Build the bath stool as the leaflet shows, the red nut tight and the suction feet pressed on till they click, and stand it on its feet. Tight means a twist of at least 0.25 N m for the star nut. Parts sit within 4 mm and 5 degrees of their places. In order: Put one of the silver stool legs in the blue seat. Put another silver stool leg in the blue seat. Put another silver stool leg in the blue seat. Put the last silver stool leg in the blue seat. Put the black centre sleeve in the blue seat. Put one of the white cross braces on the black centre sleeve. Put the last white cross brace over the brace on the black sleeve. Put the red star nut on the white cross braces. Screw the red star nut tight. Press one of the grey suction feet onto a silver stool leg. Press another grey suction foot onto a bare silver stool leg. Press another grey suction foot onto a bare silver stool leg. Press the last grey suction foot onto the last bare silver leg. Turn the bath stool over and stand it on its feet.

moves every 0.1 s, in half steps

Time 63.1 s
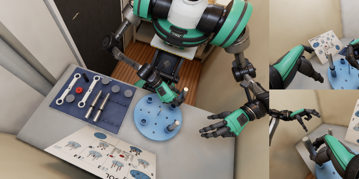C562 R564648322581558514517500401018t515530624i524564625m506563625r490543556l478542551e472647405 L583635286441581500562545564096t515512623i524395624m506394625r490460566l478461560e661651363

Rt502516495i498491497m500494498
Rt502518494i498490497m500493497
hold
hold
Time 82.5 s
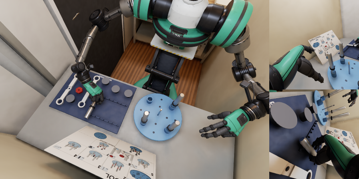C562 R449689331482587453593500464024t515528624i523566625m506567625r490540566l479539560e453632439 L583635286441581500562545564096t515512623i524395624m506394625r490460566l478461560e661651363

Rt501506498i500498499m500499499r500500499l500500499
Rt501513496i499495498m500496498r500500497l500500497
Rt502520494i499490498m500490497l501500497
Ri499491498r500500497
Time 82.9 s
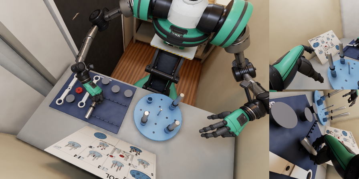C562 R448689331482587454593500464019t515531623i523565625m506565624r490540563l479539557e453632439 L583635286441581500562545564096t515512623i524395624m506394625r490460566l478461560e661651363

R503488500r500500497l501501498
R503468500l501500498
R500448500r500500497l500500498
R500442500i499491498r500500497l500500498
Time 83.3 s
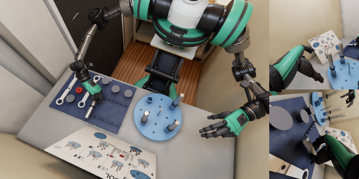C562 R449683331482587454593500464018t515531624i524565625m507564624r490540560l479540555e452630440 L583635286441581500562545565096t515512623i524395624m506394625r490460566l478461560e661651363

R508438499501504496500
R525434495503510487500t502518495i499489497m499493498r500501498l500501498
R545436491508516478500
R564442489510520472500e494486495
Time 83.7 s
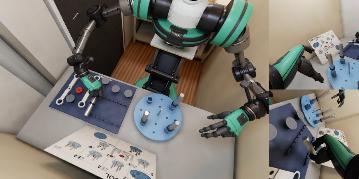C562 R454669330487589457590493457018t515532624i524565625m506564625r490540558l479541553e450626440 L583635286441581500562545564096t515512623i524395624m506394625r490460566l478461560e661651363

R577452489512522471500r500501499l500501498e494488495
R580458489515520470500
R580462492515520470500
R579464493515520470500t502518494m500493497r499501499
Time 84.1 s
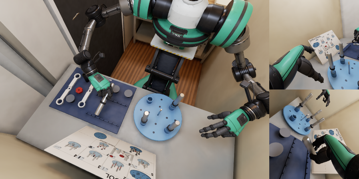C562 R471660328501595467579480443018t515532624i525565625m506563625r490541557l478542551e449625438 L583635286441581500562545565096t515512623i524395624m506394625r490460566l478461560e661651363

R579466496515520470500
R576470496517520470500
R574472499517520470500
R571472500516520472500
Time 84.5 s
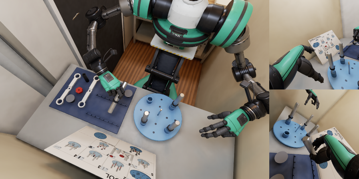C562 R488654328517596478564472429018t515532624i525565625m506563625r490542556l478542551e450626435 L583635286441581500562545564096t515512623i524395624m506394625r490460566l478461560e661651363

R568474503516520472500
R566476503517518470500
R563478503516518469500
R559478505516520472500
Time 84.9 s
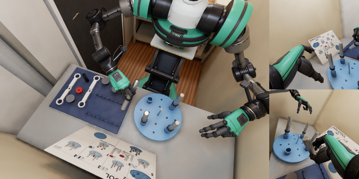C562 R503649328535593485547469417018t515532624i525565625m506563625r490542556l478542551e451628433 L583635286441581500562545564096t515512623i524395624m506394625r490460566l478461560e661651363

R556480508518520473500
R555482507517520470500i497488496r500501499e501500496
R552486507517520470500
R548486509519518471500
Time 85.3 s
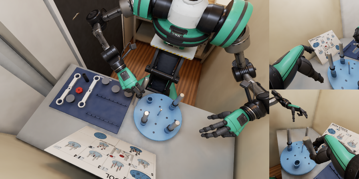C562 R515645330552585490527473408018t515532624i524565625m506563625r490543556l478542551e451628432 L583635286441581500562545564096t515512623i524395624m506394625r490460566l478461560e661651363

R543490510519518471500
R539494509518520473500
R536496510518520473500
R532500509520518473500
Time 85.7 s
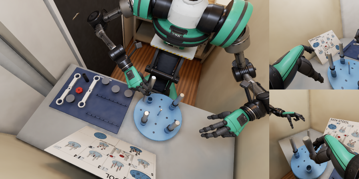C562 R525643332567574493509482402018t515532624i523565625m506563624r490543556l478542551e452630433 L583635286441581500562545565096t515512623i524395624m506394625r490460566l478461560e661651363

R525506508520518473500
R520512507520520473500
R513518506517518477500
R507524504514512483500
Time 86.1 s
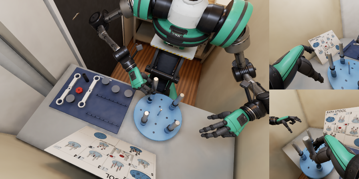C562 R530645333579561492493496400018t515532624i523565625m506563624r490543556l478542551e453633435 L583635286441581500562545565096t515512623i524395624m506394625r490460566l478461560e661651363

R502522501509508489500
R500512500
hold
hold
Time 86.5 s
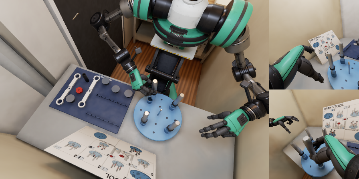C562 R530648333582557491490500401018t515532624i523565625m506563624r490543556l478542551e454634436 L583635286441581500562545564096t515512623i524395624m506394625r490460566l478461560e661651363

hold
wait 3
R497510503501500511500
R496522502502500520500
R496532502501500517500
